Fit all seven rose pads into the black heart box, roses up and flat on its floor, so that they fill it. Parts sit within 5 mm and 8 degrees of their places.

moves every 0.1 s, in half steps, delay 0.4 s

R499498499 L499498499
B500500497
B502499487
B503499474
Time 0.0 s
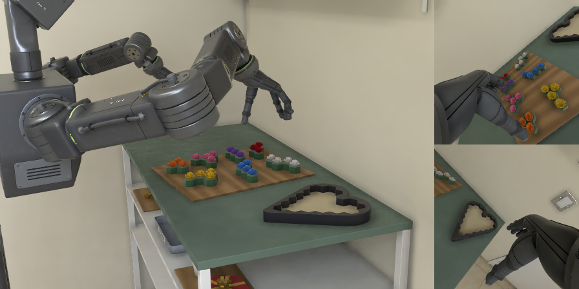C517 R524575551500600500591500541080t513490603i518589604m503589605r489590602l476588586e484548469 L463588663500600500409500459080t513510603i518411604m503410605r489410602l476412586e373565679

B505498461
B506498450
R498500496 B507497440
B508497431
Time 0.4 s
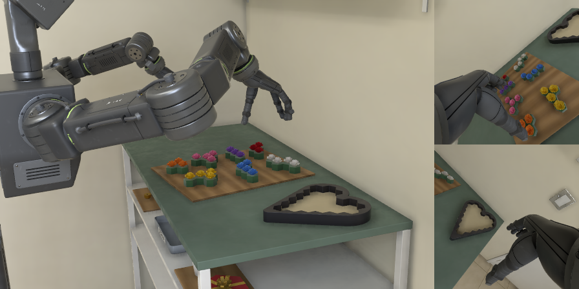C517 R524574548500600500592500539080t513490603i518589604m503589605r489590602l476588586e483548468 L466588662500600500408500461080t513510603i518411604m503410605r489410602l476412586e376565679

B509496425
B509496421
B509496420
B509497420
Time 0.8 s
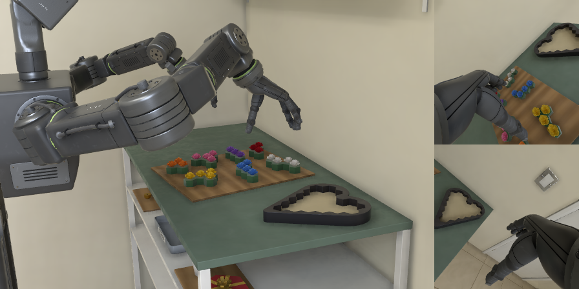C517 R525575523500600500597500522080t513490603i518589604m503589605r489590602l476588586e470548451 L489588645500600500403500478080t513510603i518411604m503410605r489410602l476412586e404565678

B509497423
B509497429
B508497437
B506497447
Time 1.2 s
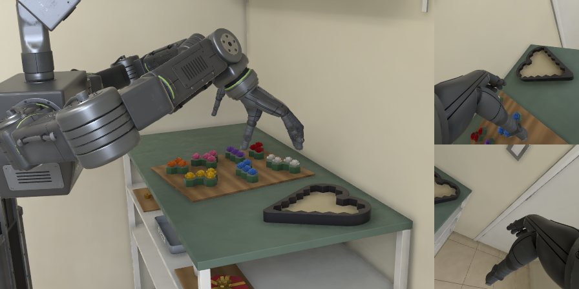C517 R521575495500600500600500502080t513490603i518589604m503589605r489590602l476588586e456548437 L510588622500600500400500498080t513510603i518411604m503410605r489410602l476412586e429565673

B505498458
B503499471
B502499484
hold
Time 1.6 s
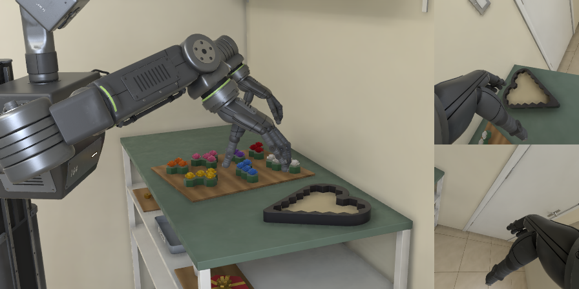C517 R512575469500600500599500483080t513490603i518589604m503589605r489590602l476588586e435548424 L525588595500600500401500517080t513510603i518411604m503410605r489410602l476412586e457565660

hold
hold
hold
hold
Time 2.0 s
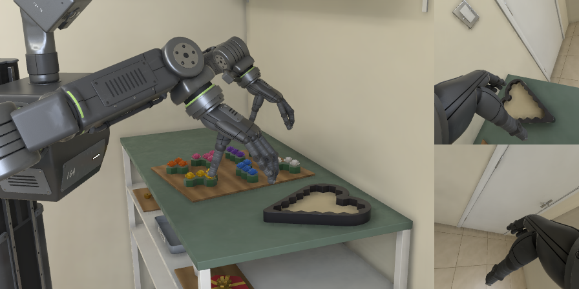C517 R507575459500600500597500476080t513490603i518589604m503589605r489590602l476588586e425548420 L530588584500600500403500524080t513510603i518411604m503410605r489410602l476412586e469565653

hold
Li499500500m500506500r500501500
Li498500500m500528495r500517501l501507503
Li496500500m501547477r501544490l503531505
Li496500500m502544463r502554465l506551489
Lm502525466r502539456l505547465
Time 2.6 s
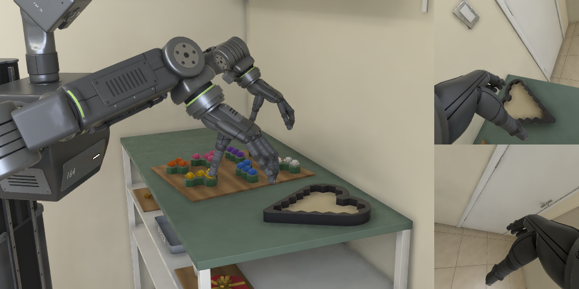C517 R507575459500600500597500476080t513490603i518589604m503589605r489590602l476588586e425548420 L530588585500600500403500524080t513510603i518411604m503411605r489410602l476412586e469565653

Lm502508480l504525460
Lm500502493l501505476
Lm500501495l500499491
L497498503t500498501i500503501r500499496l500499497
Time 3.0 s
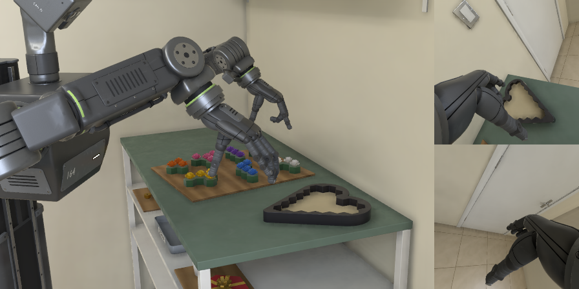C517 R507575459500600500597500476080t513490603i518589604m503589605r489590602l476588586e425548420 L530588585500600500403500524062t513510603i514411604m505460578r491461582l479454586e469565653

L495500512t500492501i500509501
L492502525500498500500t500489501i500512501l500500499
L490506545500496500500t500488501i500511500e463494524
L487510563500494500500
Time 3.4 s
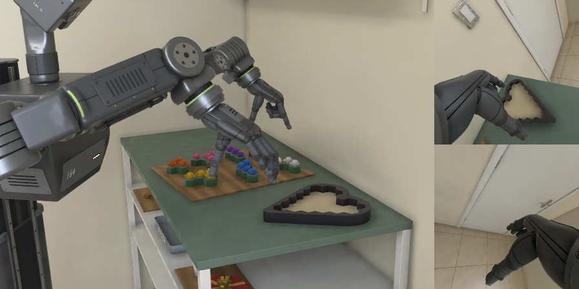C517 R507575459500600500597500476080t513490603i518589604m503589605r489590602l476588586e425548420 L530588585500600500403500524060t513511603i513412604m505463564r492468559l482468552e469565653

L485514583500492500500i500500499
L482516596500492500500t500497498i500503499
L482518602500492500500t500501500i500506500
L481520603500492500500t500484499i501522497m500500498r500499498l500500498
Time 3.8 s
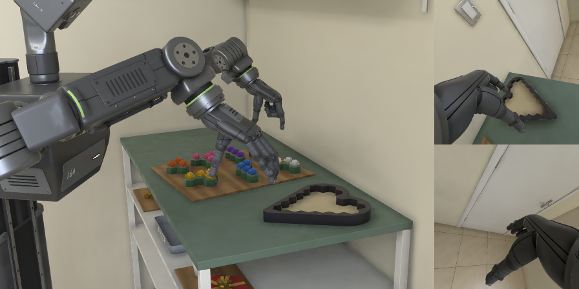C517 R507575459500600500597500476080t513490603i518589604m503589605r489590602l476588586e425548420 L529589591500600500403500523039t513497606i513427606m505464562r492467556l482467550e463564657

L478524603501492499500t500498500i499500500m500499500r500499500l501500500
L478524603501492499500m500500501l501500500
L479526602500492500500t500503500i499491501m500500501r500500501l500500501
L481526603501492501500t500502500i500496500
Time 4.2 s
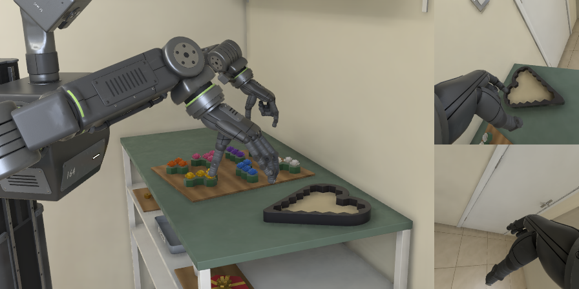C517 R507575460500600500597500476080t513490603i518589604m503589605r489590602l476588586e425548420 L526592605500600499402500519036t513496605i513431605m505464562r492467555l482467550e453565662

L482530602501494501500
L479532602501494501500
L479532602500494500500e442502505
L479532602501494499500
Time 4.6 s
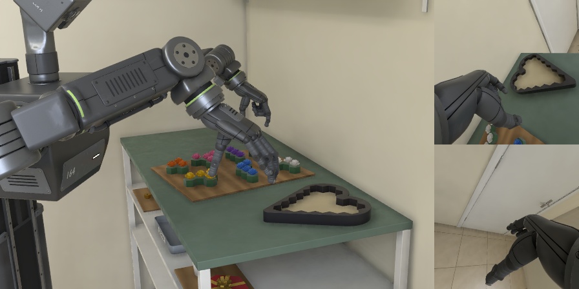C517 R507575460500600500597500476080t513490603i518589604m503589605r489590602l476588586e425548420 L523596623501600499401501514032t513492605i512431605m505463563r492466555l482467550e438565666

L481534603501494499500
L482534602
L482536602500496500500
L482536602500496500500
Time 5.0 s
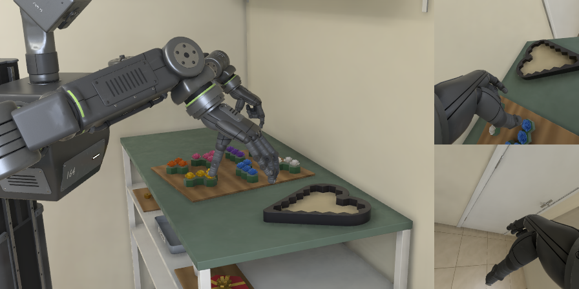C517 R507575460500600500597500476080t513490603i518589604m503589605r489590602l476588586e426548420 L520602641500600499401500511033t513492605i513430605m505463562r492466555l482467550e427564668

L482538602e486510501
L481538600503496500500
L482538599
L482540599
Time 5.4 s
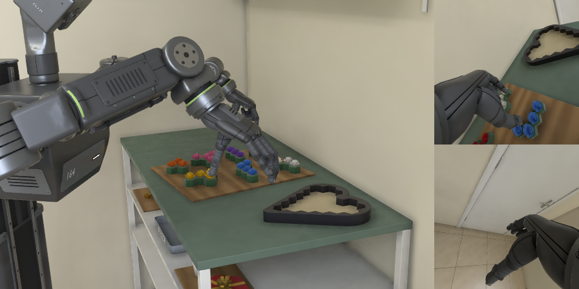C517 R507575460500600500597500476080t513490603i518589604m503589605r489590602l476588586e426548420 L517608658500600499400500508033t513492605i513430605m505463562r492466555l482467550e420564668

L485540599
L486540597
L485542596
L483544595
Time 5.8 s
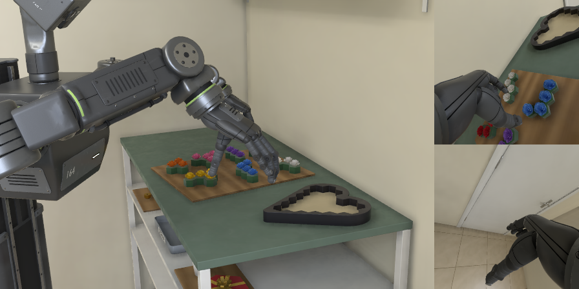C517 R507575460500600500597500476080t513490603i518589604m503589605r489590602l476588586e426548420 L514615676500600500400500507033t513492605i513430605m505463562r492466555l482467550e418566668

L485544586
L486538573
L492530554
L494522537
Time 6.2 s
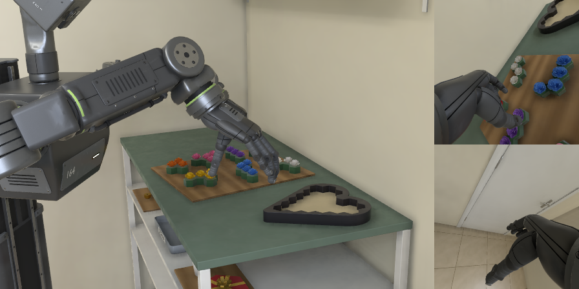C517 R507575460500600500597500476080t513490603i518589604m503589605r489590602l476588586e426548420 L511623695500600500400500507033t513492605i513430605m505463562r492466555l482467550e422568668

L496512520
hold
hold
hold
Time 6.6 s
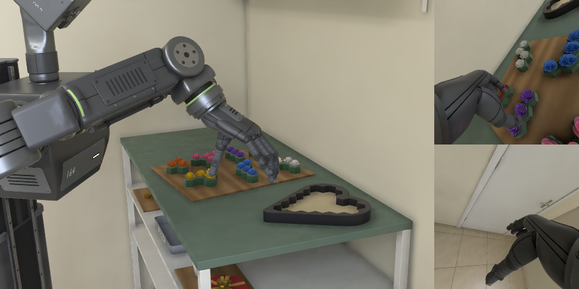C517 R507575460500600500597500476080t513490603i518589604m503589605r489590602l476588586e426548420 L510629705500600500400500506033t513492605i513430605m505463562r492466555l482467550e426570668

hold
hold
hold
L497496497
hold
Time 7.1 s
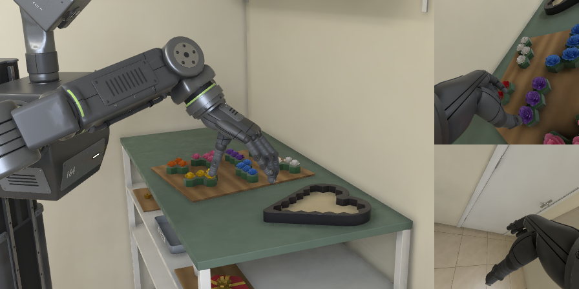C517 R507575460500600500597500476080t513490603i518589604m503589605r489590602l476588586e425548420 L510630707500600500400500506033t513492605i513430605m505463562r492466555l482467550e428571668

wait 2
L497498495
L496500489
L496502483499500499500
L496504478
L495506472
L495510469
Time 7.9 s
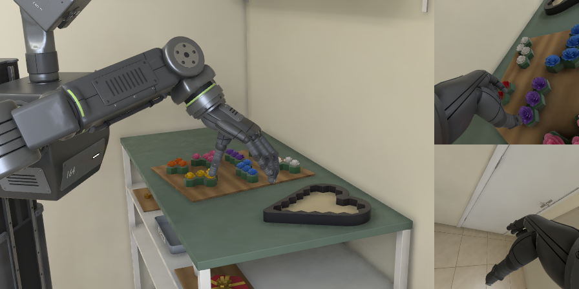C517 R507575460500600500597500476080t513490603i518589604m503589605r489590602l476588586e426548420 L510630706500600500400500506033t513492605i513430605m505463562r492466555l482467550e428571668

L497514470500502500500
L497520473
L497526482
L498530490
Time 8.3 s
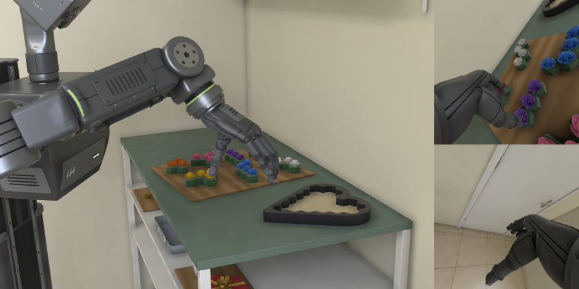C517 R507575460500600500597500476080t513490603i518589604m503589605r489590602l476588586e426548420 L509631703500600500400500506033t513492605i513430605m505463562r492466555l482467550e426570668

L498532496
L497532497
L497530497
L499524499
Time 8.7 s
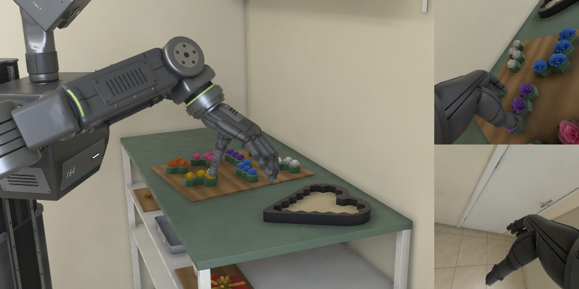C517 R507575460500600500597500476080t513490603i518589604m503589605r489590602l476588586e426548420 L509635699500600500400500507033t513492605i513430605m505463562r492466555l482467550e424570668

L499518499
L499512499
L499508499
hold
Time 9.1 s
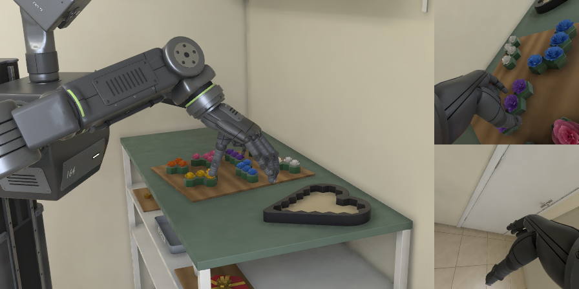C517 R507575460500600500597500476080t513490603i518589604m503589605r489590602l476588586e426548420 L509641698500600500400500507033t513492605i513430605m505463562r492466555l482467550e425572668

hold
hold
Lt500498500i500503500
Lt500495500i500505500
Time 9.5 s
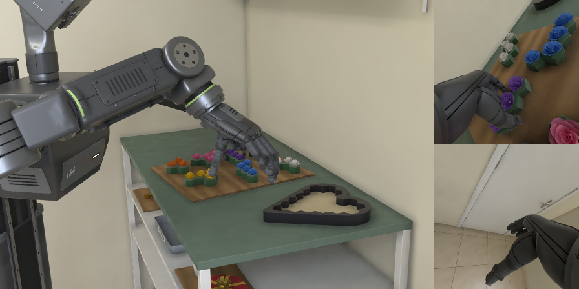C517 R507575460500600500597500476080t513490603i518589604m503589605r489590602l476588586e426548420 L509644698500600500400500507033t513492605i513430605m505463562r492466555l482467550e427572668

Li500505500
Li500505500
Lt500496500i500505500
Lt500496500i500505500
Lt500496500i500505500
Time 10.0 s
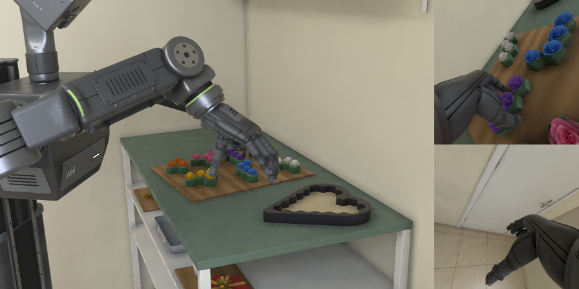C517 R507575460500600500597500476080t513490603i518589604m503589605r489590602l476588586e426548420 L509644698500600500400500507027t513489605i513434605m505463562r492466555l482467550e427572668

Lt500495500i500505500
Lt500498500i499500500
Lt500494499i501505499
Lt500489497i501511497m500500498r500500497l500500498
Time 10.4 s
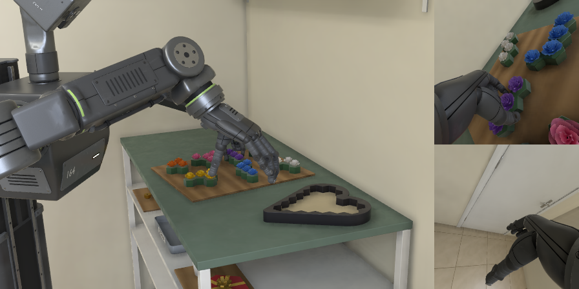C517 R507575460500600500597500476080t513490603i518589604m503589605r489590602l476588586e426548420 L509644698500600500400500507021t513485605i513438605m505464562r492466555l482467550e427572668

Lt500485496i502516496m500500497l501500498
hold
Lt501485497m500500497r500500498l501499498
Lm500500497r500500498l501500498
Lr500500498
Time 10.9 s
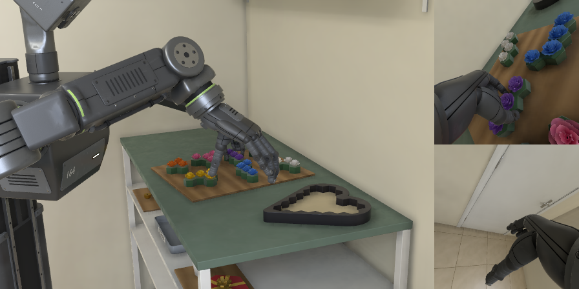C517 R507575460500600500597500476080t513490603i518589604m503589605r489590602l476588586e426548420 L509644698500600500400500507019t513483605i513440605m505464562r492466555l482467550e427572668

Lm500500497r500500498l500500498
hold
L499496499m500500498r500500498l500500498
L499486499m500500498r500500498l500500498
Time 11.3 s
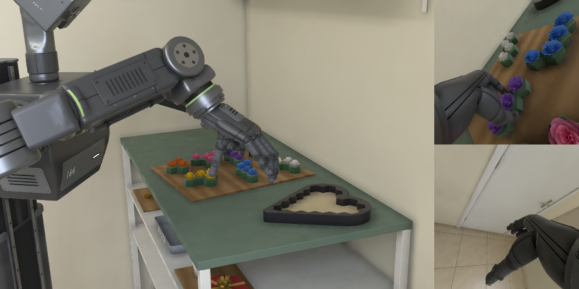C517 R507575460500600500597500476080t513490603i518589604m503589605r489590602l476588586e426548420 L509644698500600500400500507018t513483604i512440605m505463557r492466551l483467547e427572668

L497474497e493500502
L497456497
L498440493500502500500m500499499r500499499l500499499
L503432476499506501500
L511430454499514501500
L517440432500520500500
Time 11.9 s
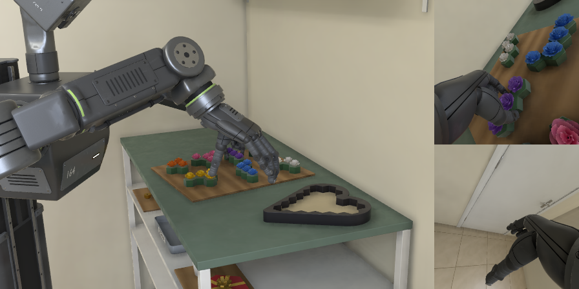C517 R507575460500600500597500476080t513490603i518589604m503589605r489590602l476588586e425548420 L509641698500600500400500507018t513483604i512440605m505463554r492466548l482467544e425572668

L522452418500526500500t502485497r499499499l500499500
L524466409500528500500
L525476405500530500500
L527486403499530499500
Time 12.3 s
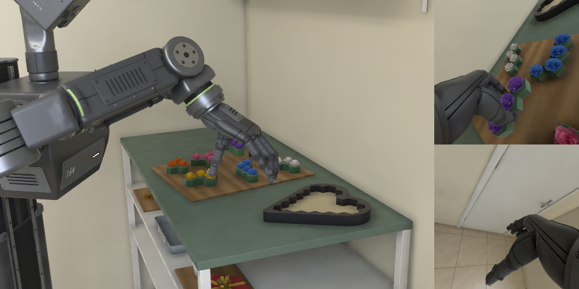C517 R507575460500600500597500476080t513490603i518589604m503589605r489590602l476588586e425548420 L510632695500600500401500510018t513483604i512440605m505462553r492465548l482466543e423570668

L525492402497530500500
L525496405497530500500e527506500
L525498405500530500500
L527498403500530500500
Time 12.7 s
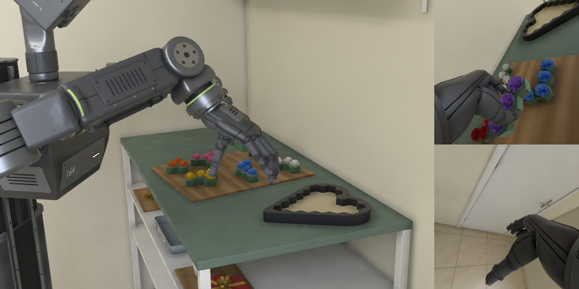C517 R507575460500600500597500476080t513490603i518589604m503589605r489590602l476588586e426548420 L514625681500600500403500526018t513482604i512440605m505462553r491464547l482465543e423568668

L527498403500530500500
L526500401499530499500
L526500401499530499500
L526498401499530499500
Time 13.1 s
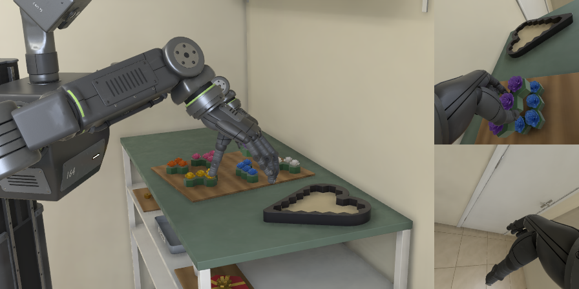C517 R507575460500600500597500476080t513490603i518589604m503589605r489590602l476588586e426548420 L520625663500600500410500544018t513482604i512440605m505462553r491464547l482465543e428569668

L527496403500530500500
L527496403500530500500
L527496403500528500500
L525496402500528500500
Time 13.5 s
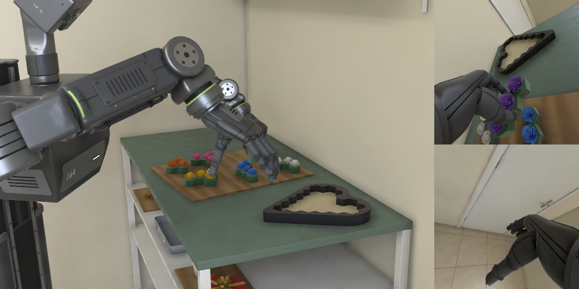C517 R507575460500600500597500476080t513490603i518589604m503589605r489590602l476588586e426548420 L525625648500600500418500558018t513482604i512440605m505462553r491464547l482465543e434569667

L525498402500530500500t500485497r500499500
L527498403499530499500e571494472
L527498403499530499500
L527502403499530499500
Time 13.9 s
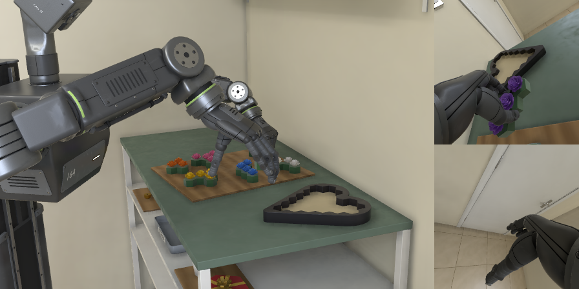C517 R507575460500600500597500476080t513490603i518589604m503589605r489590602l476588586e426548420 L530625632500600500430500571018t513482604i512440605m505462553r491464547l482465543e444569665

L525510405500530500500
L524518406500528500500e574504456
L524526412500526500500
L520536427499522499500
